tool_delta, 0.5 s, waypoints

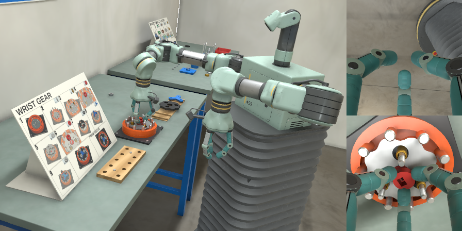R -76 610 1362, 0 100 0, -98 0 -21, 22, tips 0 -19 146, 16 9 146, -17 10 146. L 184 536 986, 0 100 0, -32 0 95, 21, tips 0 18 146, 16 -9 147, -16 -9 147. Base. Camera 676, 4 39 92, 99 -11 0

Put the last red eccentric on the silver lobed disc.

R500502512501499501486t500512494i487491493m514491492 L500501500500500500501t500500500i500500500m499500500 B500500499
